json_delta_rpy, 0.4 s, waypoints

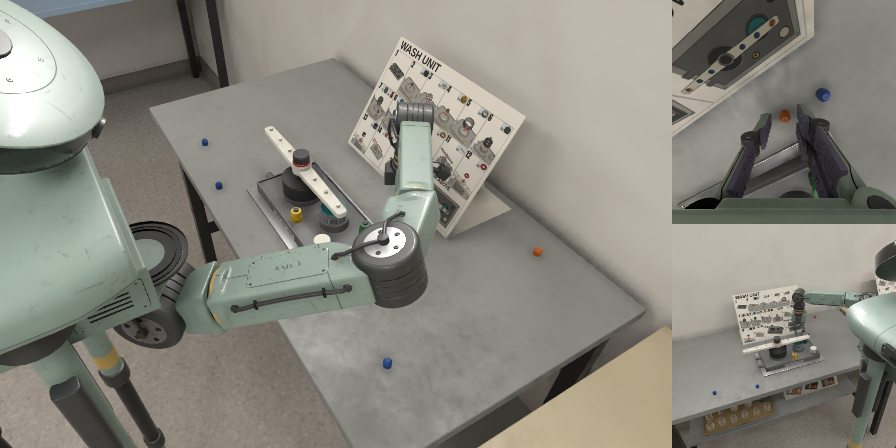R 762 89 35, 0 0 -100, -55 -84 0, 32. Base. Camera 214 -572 824, 36 63 -69, 87 -50 0

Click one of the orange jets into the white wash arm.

{"arm": {"position": {"x": 0.2, "y": 0.1, "z": -14.6}}, "base": {"forward": 0.1, "left": 0.1, "turn_left": 0.0}}
